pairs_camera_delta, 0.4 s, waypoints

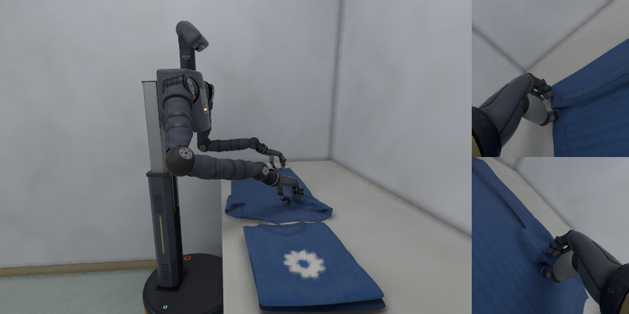R 230 174 1046, 32 87 37, 83 -45 34, 33, tips 15 23 124, 21 70 126, 4 71 125, -13 71 122, -28 73 109. L 271 62 1539, 32 92 25, -94 34 -3, 33, tips 15 -23 124, 21 -71 125, 4 -70 125, -13 -71 122, -28 -73 109. Base. Camera 447, -2 -97 -23

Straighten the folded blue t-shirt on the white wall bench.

R: position x=-2 y=-28 z=-8 rotation rx=-2.1 ry=-1.0 rz=+4.3 grip=+1 thumb thumb_x=+0 thumb_y=+0 thumb_z=+0 index index_x=+0 index_y=+0 index_z=+0 middle middle_x=+0 middle_y=+0 middle_z=+0 ring ring_x=+1 ring_y=+0 ring_z=+0 little little_x=+0 little_y=+0 little_z=+0 | L: position x=+0 y=-33 z=-17 rotation rx=-0.3 ry=+0.0 rz=+6.7 thumb thumb_x=+0 thumb_y=+0 thumb_z=+0 index index_x=+0 index_y=-1 index_z=+0 middle middle_x=+0 middle_y=+0 middle_z=+0 ring ring_x=+0 ring_y=+0 ring_z=+1 little little_x=+0 little_y=+0 little_z=+0 | base forward=+0 left=+0 turn_left=+0.0
